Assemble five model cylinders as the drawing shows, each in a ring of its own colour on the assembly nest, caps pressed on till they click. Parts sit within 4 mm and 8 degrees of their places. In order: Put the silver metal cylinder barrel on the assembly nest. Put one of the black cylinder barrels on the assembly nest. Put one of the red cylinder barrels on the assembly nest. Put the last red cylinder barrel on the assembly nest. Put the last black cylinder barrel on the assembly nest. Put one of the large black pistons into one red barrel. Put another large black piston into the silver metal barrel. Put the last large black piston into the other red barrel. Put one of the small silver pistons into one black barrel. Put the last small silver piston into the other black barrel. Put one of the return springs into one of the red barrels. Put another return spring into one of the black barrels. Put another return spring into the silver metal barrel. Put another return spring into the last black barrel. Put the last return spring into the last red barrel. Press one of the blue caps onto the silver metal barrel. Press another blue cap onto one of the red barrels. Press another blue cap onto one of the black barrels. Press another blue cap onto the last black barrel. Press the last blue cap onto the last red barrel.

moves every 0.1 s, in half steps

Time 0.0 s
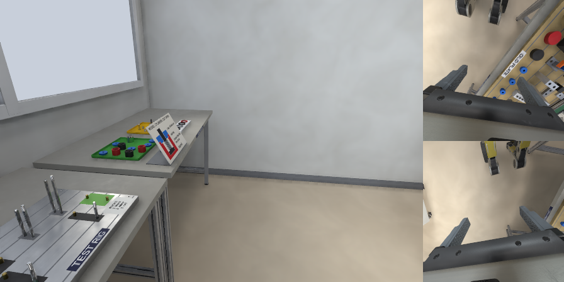C520 R521547230500600500403500477110e585526231 L439573229500600500403500477110e382537188

hold
B501500497
B503500489
B507500478
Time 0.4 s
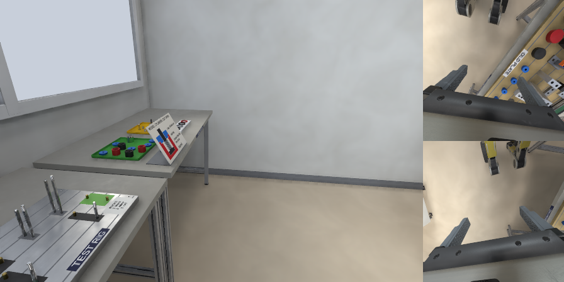C520 R522547230500600500402500479110e586526230 L440573231500600500402500479110e383537190

L501500502 B511500467
B514499457
B516499447
R503500501 B519499439
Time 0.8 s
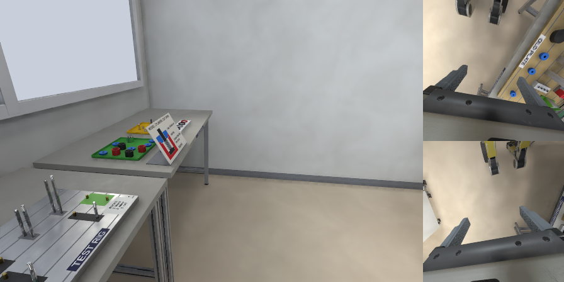C520 R533547233500600500400500493110e594526224 L451573245500600500400500493110e388537210

R502500499 B521499433
L501500502 B523499428
B524498424
B525498421
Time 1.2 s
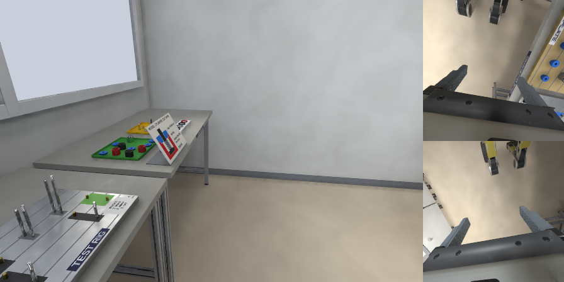C520 R549547233500600500401500515110e607526212 L473573263500600500401500515110e403537242

B525498421
B524498422
B524498424
R502500499 B522499428
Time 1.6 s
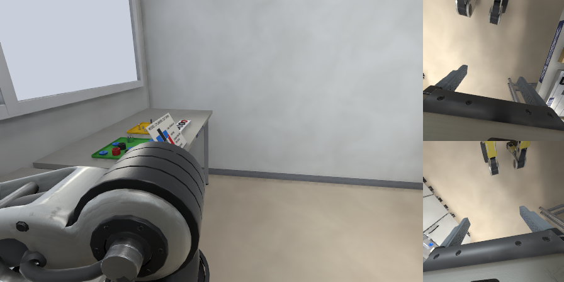C520 R567547229500600500407500538110e618526195 L499573276500600500407500538110e426537272

B521499434
L499500498 B518499441
B516499449
B513499459
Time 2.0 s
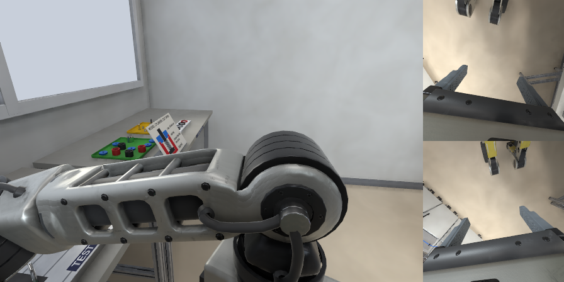C520 R578547224500600500415500553110e623526181 L520573282500600500415500553110e449537291

R498500501 B510500469
L498500501 B506500480
B503500490
R498500501 L497500499 B502500498
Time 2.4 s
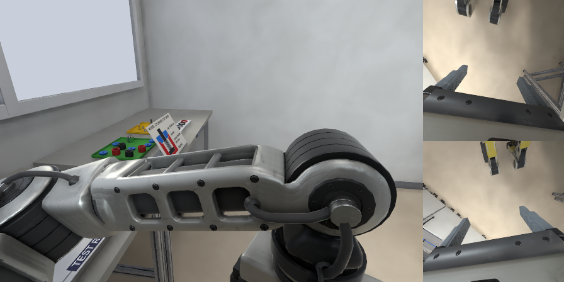C520 R582547222500600500418500557110e625526175 L526573283500600500418500557110e458537297

B504500501
B507500502
B511500502
B515500503
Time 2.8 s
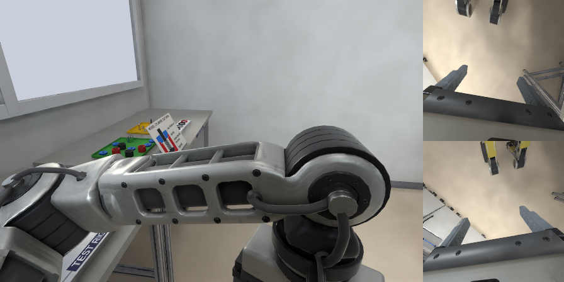C520 R583547226500600500418500557110e626526178 L527573286500600500418500557110e459537299

B519500503
B522500504
B525500505
B528500506
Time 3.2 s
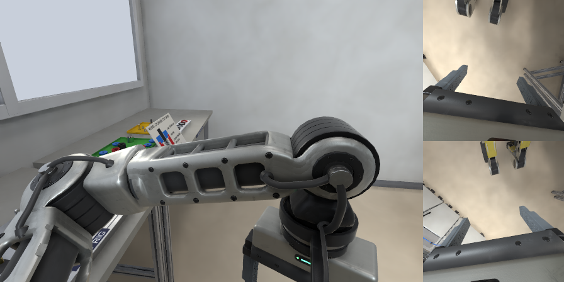C520 R588547235500600500417500556110e632526187 L531573294500600500417500555110e463537306

B532500506
B535501506
B538501507
B541500508
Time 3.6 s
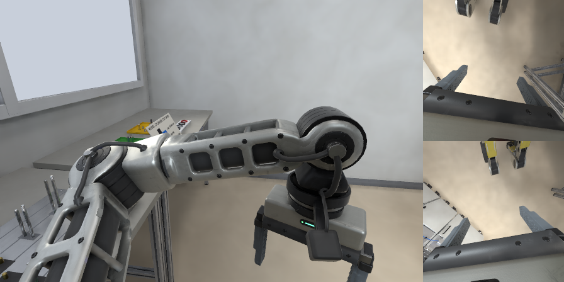C520 R596547250500600500416500554110e640526202 L538573308500600500416500554110e469537318

B544500508
B546500508
B549501509
B552501510
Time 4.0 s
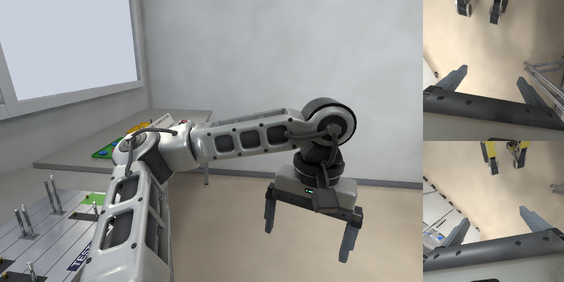C520 R606547269500600500414500552110e650526222 L546573325500600500414500551110e476537333

B555500511
B557500511
B559501511
B562501511
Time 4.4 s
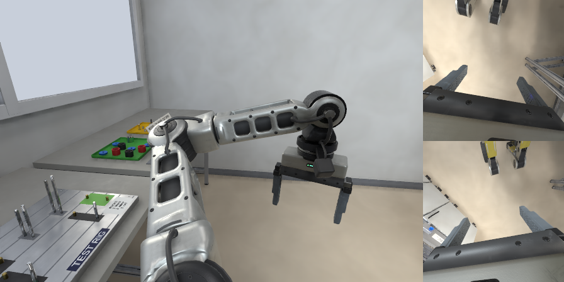C520 R617547293500600500413500549110e663526247 L555573347500600500413500549110e485537353

B564501512
B566500513
B567501513
B569501513
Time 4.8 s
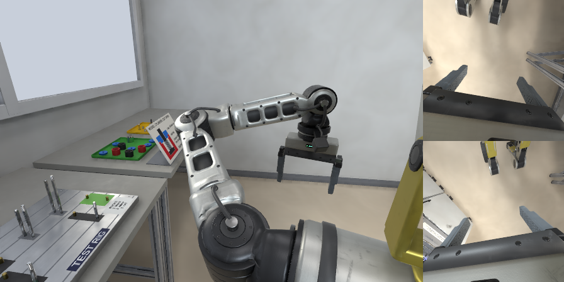C520 R629547321500600500411500545110e676526277 L565573373500600500411500545110e495537375

B570501513
B572501513
B573501514
B574501514
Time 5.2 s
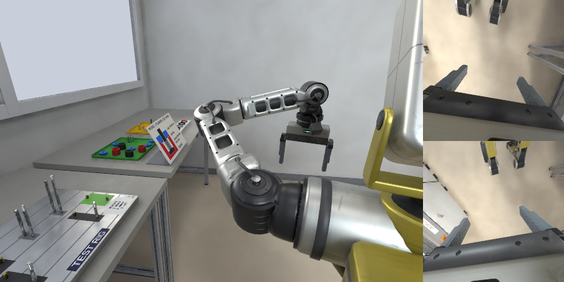C520 R640547352500600500409500542110e689526309 L575573402500600500409500542110e504537401

B575501514
B576501514
B576501515
B577501515
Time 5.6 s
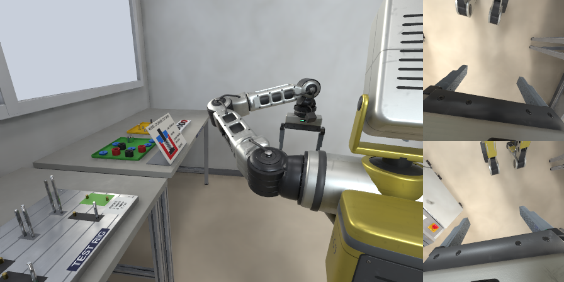C520 R651548386500600500407500538110e702526345 L583573432500600500407500538110e513537428

B577501514
B577501514
B577501515
B577501515
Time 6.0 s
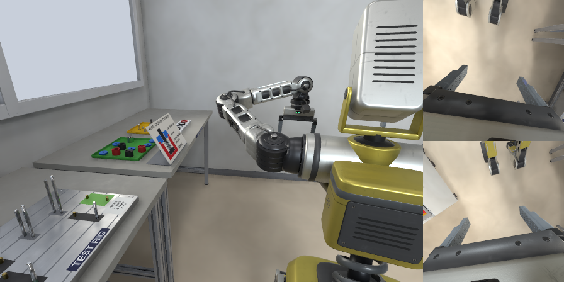C520 R660547420500600500406500534110e713526381 L591573463500600500406500533110e520537456

B577501514
B576501514
B575501514
B574501514
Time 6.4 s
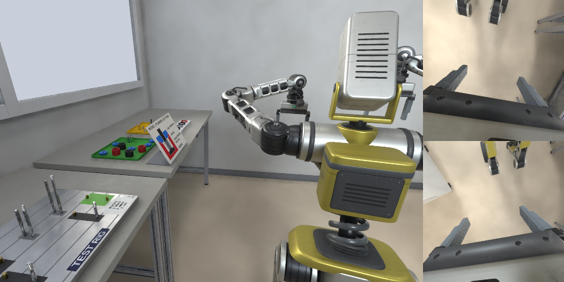C520 R668547454500600500404500530110e723526417 L597573494500600500404500529110e527537484

B573501514
B572501514
B571500513
B569500513
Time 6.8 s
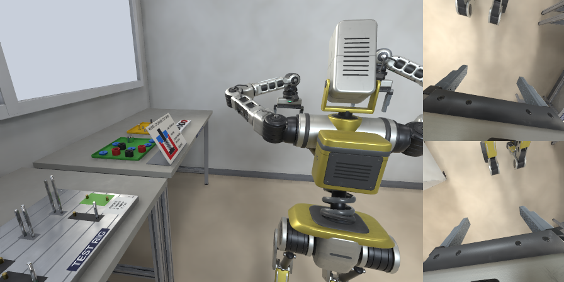C520 R674547486500600500403500526110e730526452 L601573523500600500403500525110e532537510

B568501513
B566501513
B564501512
B562501511
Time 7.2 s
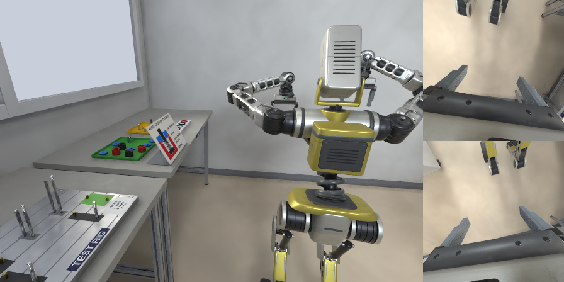C520 R679548516500600500402500522110e736526484 L604573550500600500402500522110e536537535

B560501511
B558500511
B555500511
B552500510
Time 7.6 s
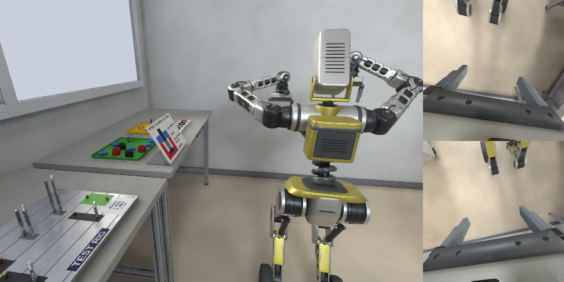C520 R682548542500600500402500519110e740526513 L606573574500600500402500519110e538537557

B550501509
B548501509
B545500508
B541500508
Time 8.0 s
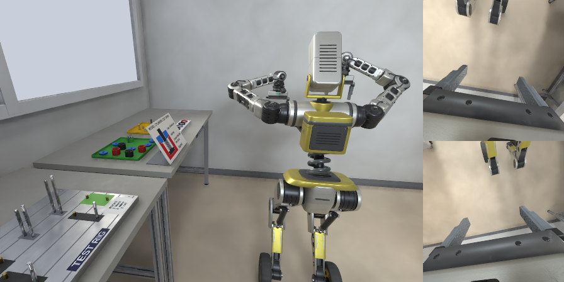C520 R683548563500600500401500516110e742526536 L607573593500600500401500516110e539537575

B538500507
B535500507
B532500506
B529500506
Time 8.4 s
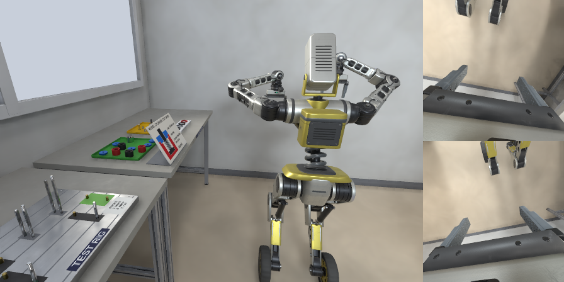C520 R684548578500600500401500514110e744526554 L608573607500600500401500514110e540537588

B526500505
B523500504
B519500503
B515500503
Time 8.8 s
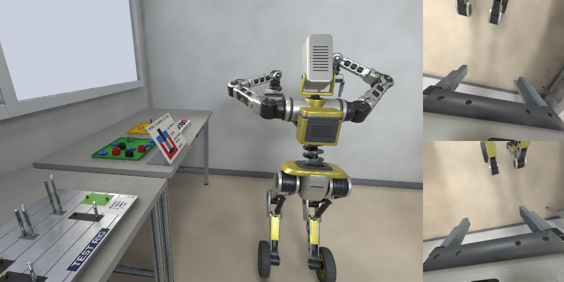C520 R685548588500600500401500513110e745526565 L608573616500600500401500513110e541537597

B512500502
B509500502
B505500501
hold
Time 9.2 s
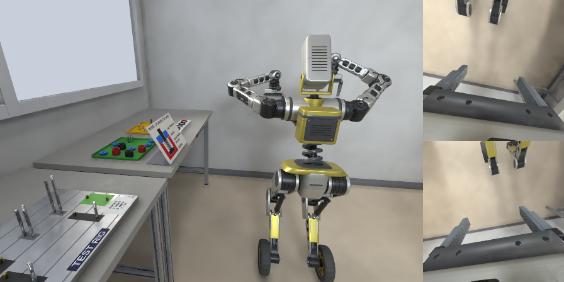C520 R685548592500600500401500513110e745526570 L608573619500600500401500512110e541537600

hold
hold
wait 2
B502500504
B505500511
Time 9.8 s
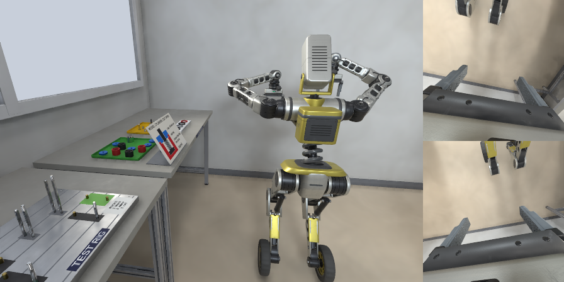C520 R685547592500600500401500512110e745526570 L607573619500600500401500512110e540537600

B508500518
B512500525
B515500532
L498500501 B517501538
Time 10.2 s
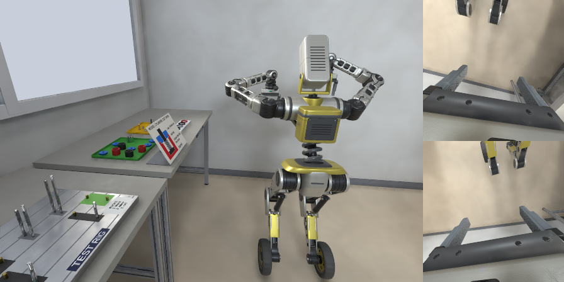C520 R680547600500600500400500505110e742526583 L601573621500600500400500505110e536537598

R498500501 B520501544
B523501549
B525501555
B527502560
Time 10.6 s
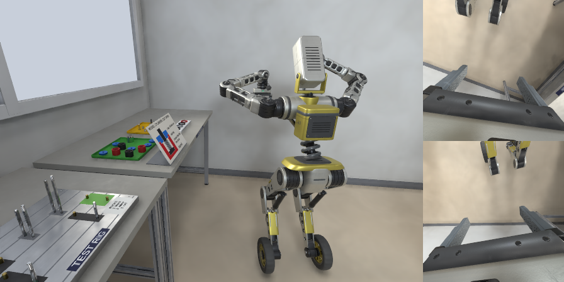C520 R669548615500600500400500490110e732526607 L587573625500600500400500490110e526537592

L499500498 B530502565
R498500501 B532502569
B533502573
B535502577
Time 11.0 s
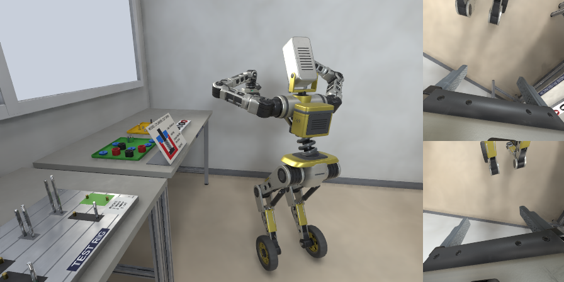C520 R649547634500600500405500470110e712526639 L567573626500600500405500470110e514537581

B536503580
B537503581
B538503583
L499500498 B539503584
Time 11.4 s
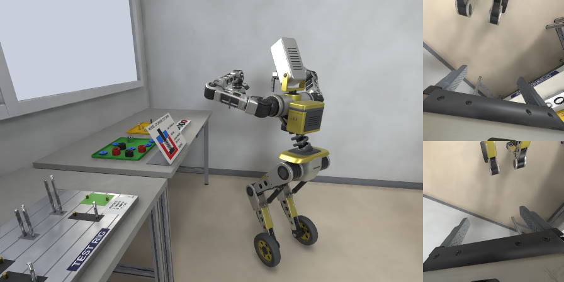C520 R621547649500600500415500448110e682526670 L544573622500600500415500448110e503537566

B539503585
B538503585
B538503585
B538503584
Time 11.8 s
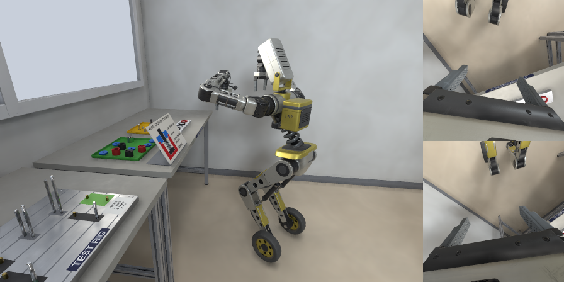C520 R589547658500600500431500428110e643526694 L521573613500600500431500428110e496537548

B538503582
B536503580
L500500500 B535502577
B534502574
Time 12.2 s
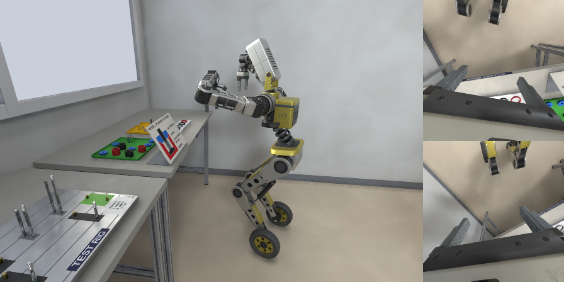C520 R558547659500600500450500413110e601526706 L503573598500600500450500413110e494537529

B532502570
B530502566
B528502561
B526501556
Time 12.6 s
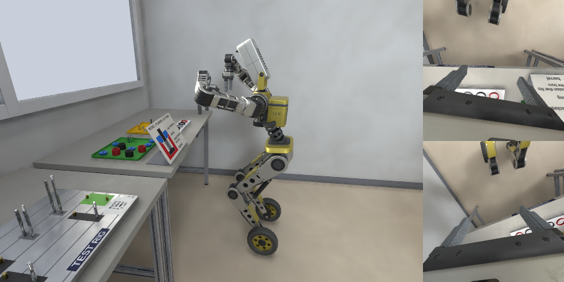C520 R532547654500600500468500405110e565526709 L490573583500600500469500405110e496537514

B523501551
B520501545
L501500502 B517501539
B515500533
